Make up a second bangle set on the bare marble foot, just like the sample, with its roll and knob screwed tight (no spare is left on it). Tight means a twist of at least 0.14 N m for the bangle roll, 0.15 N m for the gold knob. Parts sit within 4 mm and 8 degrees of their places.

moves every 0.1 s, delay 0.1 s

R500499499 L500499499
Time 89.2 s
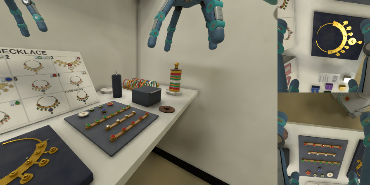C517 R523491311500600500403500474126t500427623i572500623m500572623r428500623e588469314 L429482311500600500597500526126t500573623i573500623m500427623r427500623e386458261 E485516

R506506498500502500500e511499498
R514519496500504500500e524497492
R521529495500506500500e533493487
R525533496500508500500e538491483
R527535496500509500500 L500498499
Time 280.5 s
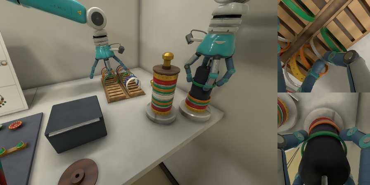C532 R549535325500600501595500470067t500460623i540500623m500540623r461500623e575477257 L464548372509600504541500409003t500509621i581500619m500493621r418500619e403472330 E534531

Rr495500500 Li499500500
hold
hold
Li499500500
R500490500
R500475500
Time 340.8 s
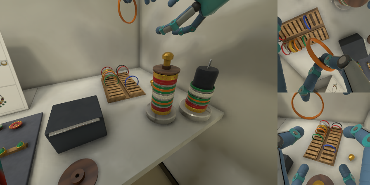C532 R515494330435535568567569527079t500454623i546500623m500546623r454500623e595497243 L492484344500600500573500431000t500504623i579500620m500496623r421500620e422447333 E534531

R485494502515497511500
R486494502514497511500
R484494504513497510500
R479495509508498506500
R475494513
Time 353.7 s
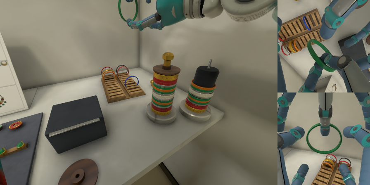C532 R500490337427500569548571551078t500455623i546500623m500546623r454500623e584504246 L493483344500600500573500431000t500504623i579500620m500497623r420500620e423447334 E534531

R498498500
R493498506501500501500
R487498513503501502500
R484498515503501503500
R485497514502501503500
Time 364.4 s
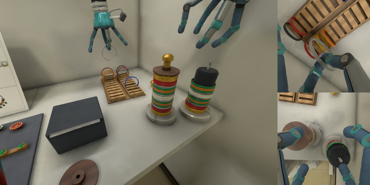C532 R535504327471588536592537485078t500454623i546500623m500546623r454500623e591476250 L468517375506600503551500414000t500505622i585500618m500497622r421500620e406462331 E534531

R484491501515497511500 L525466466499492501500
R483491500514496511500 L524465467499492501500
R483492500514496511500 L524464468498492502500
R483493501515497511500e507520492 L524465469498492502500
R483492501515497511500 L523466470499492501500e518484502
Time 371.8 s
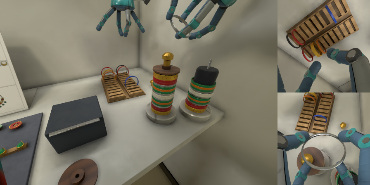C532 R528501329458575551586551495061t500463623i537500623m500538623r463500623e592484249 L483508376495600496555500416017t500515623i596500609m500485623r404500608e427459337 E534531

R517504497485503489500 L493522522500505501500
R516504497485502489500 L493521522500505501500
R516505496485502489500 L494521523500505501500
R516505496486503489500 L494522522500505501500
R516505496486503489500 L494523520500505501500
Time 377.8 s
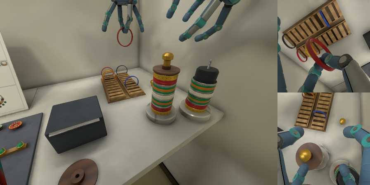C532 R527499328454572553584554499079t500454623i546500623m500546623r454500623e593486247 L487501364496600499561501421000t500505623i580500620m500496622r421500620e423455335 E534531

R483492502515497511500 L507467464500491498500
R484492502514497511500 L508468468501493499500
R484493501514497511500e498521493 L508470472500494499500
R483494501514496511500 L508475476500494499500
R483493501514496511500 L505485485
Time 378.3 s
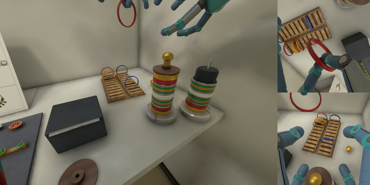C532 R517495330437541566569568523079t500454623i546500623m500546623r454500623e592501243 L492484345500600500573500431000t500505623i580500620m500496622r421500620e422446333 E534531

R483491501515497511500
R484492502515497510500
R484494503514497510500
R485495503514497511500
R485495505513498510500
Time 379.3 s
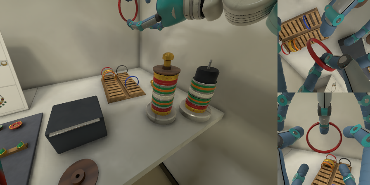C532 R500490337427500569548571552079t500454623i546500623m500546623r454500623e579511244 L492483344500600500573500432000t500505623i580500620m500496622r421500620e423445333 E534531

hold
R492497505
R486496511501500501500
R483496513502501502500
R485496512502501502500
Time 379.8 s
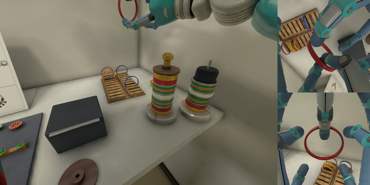C532 R495489341428498569548571552079t500454623i546500623m500546623r454500623e574509247 L492483344500600500573500432000t500504623i580500620m500496622r421500620e423445333 E534531

R491497507
hold
hold
hold
Rt500509501i492500500m500492500r508500500
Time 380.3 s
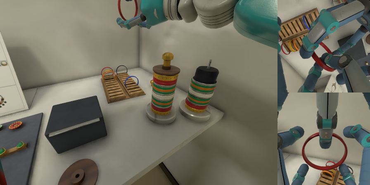C532 R493489343428497569547571553079t500454623i546500623m500546623r454500623e572508248 L492483344500600500573500432000t500504623i580500620m500496622r421500620e423445333 E534531

Rt500512501i488500500m500488500r512500500
Rt500512500i488500500m500488500r512500500
Rt500504499i494500499m500494499r506500499 Lt500495497
Rt500504498i493500498m500492498r507500498
hold
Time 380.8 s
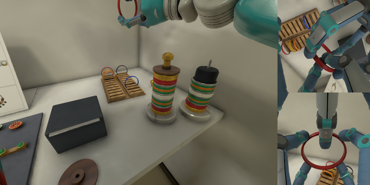C532 R493489343428497569547571553063t500462623i538500623m500538623r462500623e572508248 L492483344500600500573500432000t500505623i580500620m500496622r421500620e423445333 E534531

Rm500493499
Ri494500499
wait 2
Lt500496497i501500499m500506496r498500499
Lt500501499i508500496m500500499r492500495
Lt500507500i513500491m500493500r487500492
Lt500508500i512500491m500490501r485500489
Li509500493
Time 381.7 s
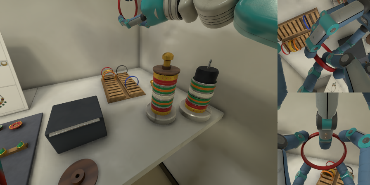C532 R493489343428497569547571553063t500462623i538500623m500538623r462500623e572508248 L492483344500600500573500432003t500509623i590500614m500493622r411500615e423445333 E534531

Li508500493
Lr498500498
Li503500497r498500498
L500491499i502500498r498500498
L500479499r498500498
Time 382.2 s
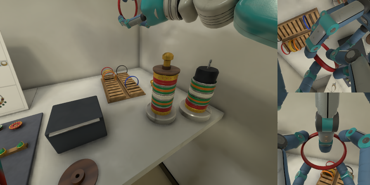C532 R493489343428497569547571553063t500462623i538500623m500538623r462500623e572508248 L492482344499600500573500432014t500514623i595500610m500486623r408500612e423445333 E534531

R506499494 L501477498r498500498
R518502484 L500487498r498500498
R527505479498500499500 L497500502
R530505480496501497500 L493508509501502499500
R525505485492501494500 L489514514501503499500r496500497
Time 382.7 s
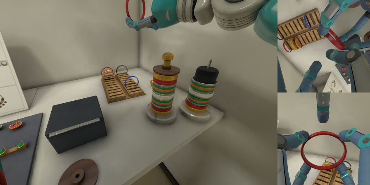C532 R502491337428499569548571551063t500462623i538500623m500538623r462500623e580514242 L492477345500600500573500431014t500514623i595500610m500486623r410500614e423444332 E534531

R519504489488502491500 L487517515500504499500
R516503493486503489500e516485502 L486518516500504499500
R516502495485503489500 L484520518501505499500r497500497e485507498
R516502495485503489500 L483521520501505499500r497500497
R516502495486503489500 L483522521501505499500r497500497
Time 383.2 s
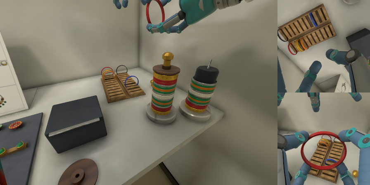C532 R513494332434528569563571531062t500462623i538500623m500538623r462500623e589506242 L485488354502600501566499425014t500514623i595500610m500486623r407500611e415449332 E534531

R516503496486502489500 L484522522501505499500
R516504497485502489500 L484521522501504499500
R516505497485503489500 L483521521501504499500
R516504497485503489500 L483522520501505499500
R515504497485503489500 L483521521501505499500
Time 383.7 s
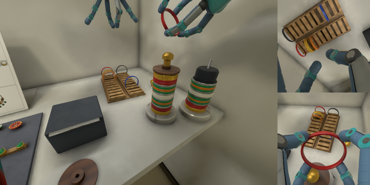C532 R522498330447559560578562509062t500462623i538500623m500538623r462500623e592493246 L476501367504600502560499420014t500514623i595500610m500486623r407500611e410455331 E534531

R515504497485503489500 L484520521501505499500
R515504496485503489500 L484519520501505499500
R515504496486503488500 L484520520501505499500
R515504496486503488500 L483520521501505499500
R515505496485503489500 L483519521501505499500
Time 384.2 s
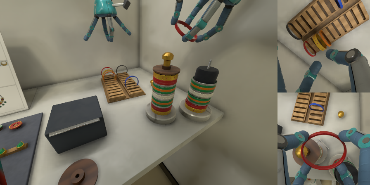C532 R532502328465583543590543489062t500462623i538500623m500538623r462500623e589481251 L467514379505600502552499414014t500514623i595500610m500486623r407500611e408460331 E534531

R517505496485503489500 L483519521501504499500
R518505497485503489500 L484521521501504499500
R516505497485502489500 L485523519501505499500
R515505498486502489500 L486525517501506499500
R513505498486503489500 L487525514501505499500
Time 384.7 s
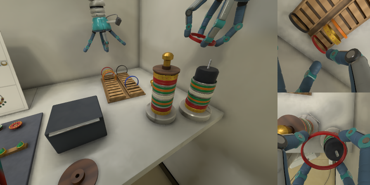C532 R541506326484597520595521476062t500462623i538500623m500538623r462500623e583473254 L459525389507600503544499410014t500514623i595500610m500486623r407500611e408465332 E534531

R511505498486503489500 L489524511
R509509498489502492500 L493523508
R509516498495501496500 L496522504
R508515499 L499516501501500500500
R504506499
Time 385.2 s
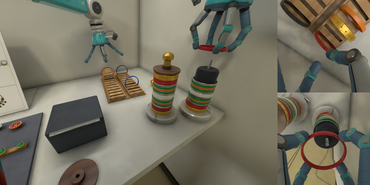C532 R548513325500600500595500470062t500462623i538500623m500538623r462500623e573471258 L454540395508600503540499409014t500514623i595500610m500486623r407500611e411473333 E534531

hold
hold
hold
R499511498501500499500
R498522497501500498500e505511498 L500500499
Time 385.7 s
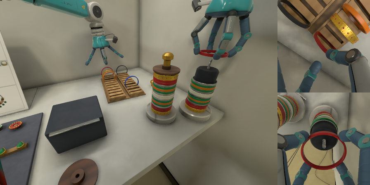C532 R548514325500600500595500470062t500462623i538500623m500538623r462500623e573471258 L454541395509600504540500408014t500514623i595500610m500486623r407500611e411473333 E534531

R499524497 L501506498
R500521498 L501513497500501500500
R500522498 L501514498e503504501
R500522499 L500511499
R499515498 L500505500
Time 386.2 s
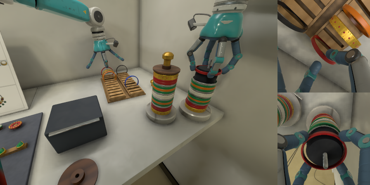C532 R548528324501600501595499470062t500462623i538500623m500538623r462500623e575479257 L455546395508600504540500408014t500514623i595500610m500486623r407500611e412475334 E534531

hold
L499498499
hold
Rt500504500i493499499m500493498r506499499
hold
Rt500502500i496499500m500496500r503499500 Lt500496500i501500499m500505500
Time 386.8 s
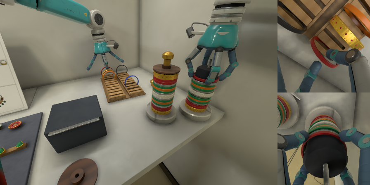C532 R548531324502600501595499470062t500462623i538500623m500538623r462500623e575480257 L455547395509600504540500408014t500514623i595500610m500486623r407500611e412475334 E534531

Rt500500499i500500501m500500501r501500500
Rt500499500i501500500m500502501r498500500 Lt500496500m500505500
Rt500497500i502500500m500503500r497500500 Lt500496501m500506500
Rt500496500i503500499m500504499r496500500 Lt500496501m500505500
Rt500494500i506500500m500506500r493500500 Lt500498500m500503499
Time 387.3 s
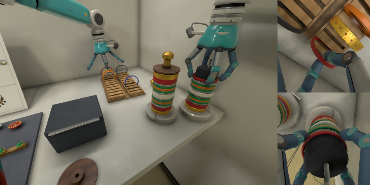C532 R548531324501600501595499470067t500460623i541500624m500541624r460500623e575480257 L455547395509600504540500408004t500509624i594500610m500491624r407500611e412475334 E534531

Rt500495500m500505500 Lt500496497i501500499m500506496r498500498
Lt500494495i498500502m500509494r501500500
Li496500503r503500502
Lt500496498i495500504m500507497r503500502
R500490500 Li496500503r502500501
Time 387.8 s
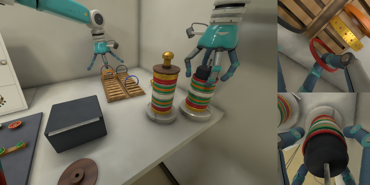C532 R548531324501600501595499470078t500455623i546500624m500546624r454500623e575480257 L455547395509600504540500408000t500505621i592500612m500496621r410500614e412475334 E534531

R499475501 Lt500499502i506500495m500501502r491500493
R499462501 Lt500498502
R500455500 Lt500499501m500499501
R497458501503500501500 L500492499t500495497i501500499m500507496r496500496
R491468502507499505500 L500482499t500493496i497500503m500511494r501500501
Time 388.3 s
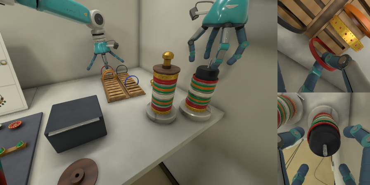C532 R548517325501600501595499470078t500454623i546500624m500546624r454500623e574472258 L455547395509600504540500408000t500506624i595500609m500495624r406500611e412475334 E534531

R487479501510498508500e517497494 L501471499i494500505r504500503
R487486499512497510500e524503491 L502462497r504500503
R487489499514497510500e524511490 L507456490500499500500i495500504r504500503
R485491500514497511500e521514490 L515455479499495501500i495500503r505500504
R483491500514497511500e517515491 L521458470498493502500r505500504
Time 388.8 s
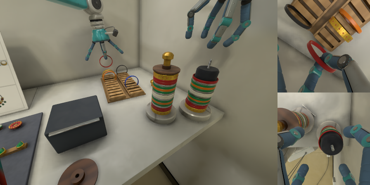C532 R542506326487597520595518475078t500454623i546500624m500546624r454500623e584472254 L456532393509600504540500408000t500505623i590500614m500497623r411500614e409468333 E534531

R483492500514497511500 L524464465498492502500i497500502r503500502
R484491501514496511500 L525468464499492501500i495500503r501500500
R486491501514496511500 L524469463499492501500i494500503r499500499
R485492501514497511500 L524468462498492502500i496500502
R485492501514497511500 L526468463498491502500i496500502
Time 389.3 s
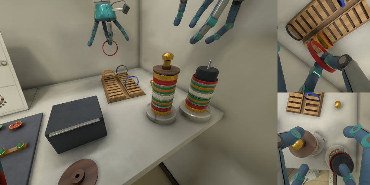C532 R533502327465584543590542490078t500454623i546500624m500546624r454500623e591481249 L469513375505600503553500415000t500505623i583500618m500497623r417500619e407458331 E534531

R485492502514497510500 L526467465499491501500
R484493502514497510500 L525465465499492501500
R483493501514497511500 L524464464498492501500
R483493501514497511500 L524465464498492502500
R483492501514497511500 L523468467499493502500
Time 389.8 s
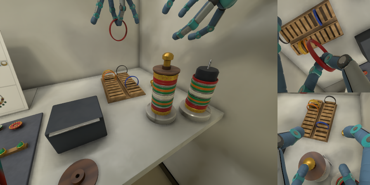C532 R524498329448561560579560508078t500454623i546500624m500546624r454500623e593493245 L484495355502600501566499425000t500505623i579500620m500497623r417500619e414451332 E534531

R482492501514497511500 L521473473499494501500
R482492501514497511500e494521493 L514480482499495500500e515488500
R482492501514496510500 L506490492
R482493501514496510500 L501496498500500500500
R482493502514497511500
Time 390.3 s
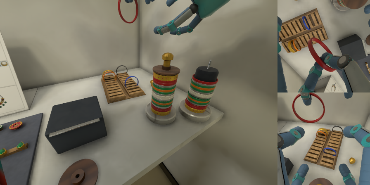C532 R514494330434531568565570530078t500454623i546500624m500546624r454500623e590505242 L493483343500600500573500432000t500505623i579500620m500497623r417500619e422445333 E534531

R484493503514497511500
R485494503514497510500
R483495507511498508500
R478494513
R479495512e485492513
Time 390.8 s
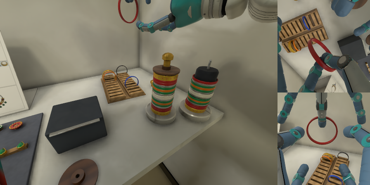C532 R504491334427500568549571551078t500454623i546500624m500546624r454500623e580513242 L493483344500600500573500431000t500505623i579500620m500497623r417500619e423445333 E534531

R489496506
hold
hold
hold
R493498505501502501500
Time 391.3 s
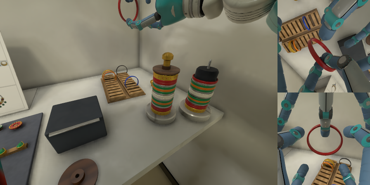C532 R500489336427500568548571552078t500454623i546500624m500546624r454500623e579511244 L493483344500600500573500431000t500505623i579500620m500497623r417500619e423445333 E534531

R488497511502503502500
R484497514502503502500
R485498513502503501500
R491499507501502501500
hold
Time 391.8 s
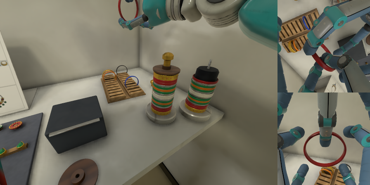C532 R493489342430496572549570551078t500454623i546500624m500546624r454500623e570511247 L493483344500600500573500431000t500505623i579500620m500497623r417500619e423445333 E534531

hold
hold
Rt500504500i496500499m500496499r504500500
Rt500512500i488500499m500488499r512500500
Rt500512500i488500500m500488500r512500500
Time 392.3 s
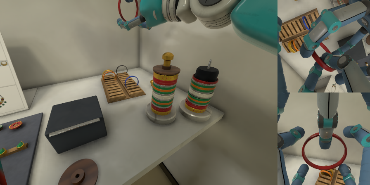C532 R493489343431496572549571551077t500455623i546500623m500545623r455500623e570511247 L493483344500600500573500431000t500505623i579500620m500497623r417500619e423445333 E534531

Rt500502500i497500500m500497500r504500500
Rt500503499i495500499m500493499r506500499
hold
hold
Rm500494499
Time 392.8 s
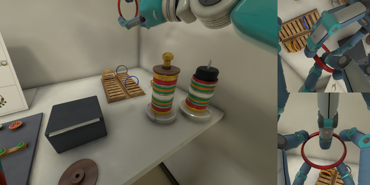C532 R493489343431496572549571551064t500462623i539500623m500539623r461500623e570511247 L493483344500600500573500431000t500505624i579500620m500496623r416500618e423445333 E534531

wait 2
Lt500495497i502500499m500508496r498500498
Lt500501498i508500495m500500498r491500494
Lt500508499i514500491m500491499r492500494
Lt500510500i513500491m500488500r487500490
Li511500492
Lr493500494
hold
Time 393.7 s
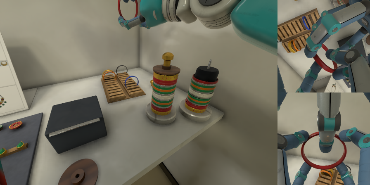C532 R493489343431496572549571551064t500462623i539500623m500539623r461500623e570511247 L493483344500600500573500431016t500515623i595500610m500486623r406500610e423445333 E534531

hold
L499491500
L499479500
R505499494 L500478499
R516502485 L500487498
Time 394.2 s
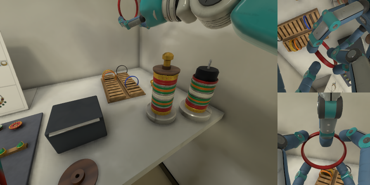C532 R493489342431496572549571551064t500462623i539500623m500539623r461500623e570512246 L493478344500600500573500431018t500516623i597500608m500484623r404500609e424443332 E534531

R525504480498501499500 L498499501
R528505479495501497500 L495507507500502500500
R524505483492501494500e522504488 L491513511501503499500
R519504488488502491500 L489515512501504499500
R517502492486502490500 L488517513501505499500
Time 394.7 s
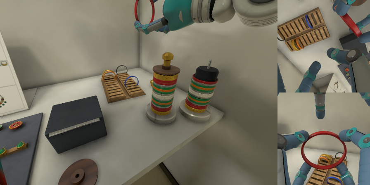C532 R505493334432505573553572545064t500462623i539500623m500539623r461500623e579518239 L491480347501600500571500430018t500516623i597500608m500484623r404500609e422445332 E534531

R516502494485502489500 L487520513500505499500
R516503495485502489500 L485522514501504499500
R518503497485503489500 L483523516501505499500
R518503497485503489500 L483522517501505499500
R518503498485502490500 L485521516501505499500
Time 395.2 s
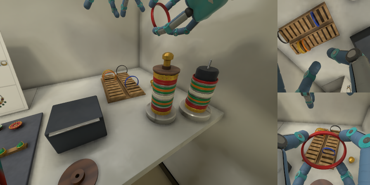C532 R516496331441541569571568520064t500462623i538500623m500539623r461500623e587506243 L482494356502600501563499423018t500516623i597500608m500484623r404500609e413452332 E534531

R517503498485502490500 L486520516501505499500
R516504497485503489500 L485520517501505499500
R515505496485503489500 L485521517501505499500
R515504496485502489500e502473509 L486522516501505499500e493505498
R516504497485502489500 L486521516501505499500
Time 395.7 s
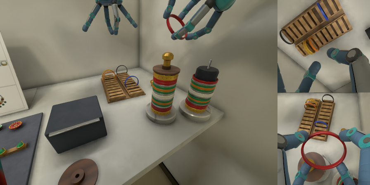C532 R525500329454567558582557500064t500462623i538500623m500539623r461500623e589496247 L475505364504600502556499417018t500516623i597500608m500484623r404500609e408456331 E534531

R517503497485502489500 L485518516501505499500
R516504496485502489500 L484518516501505499500
R516504496485503489500 L485519516501505499500
R516504497485503490500 L487520515501505499500
R516505498486502490500 L487521515501505499500
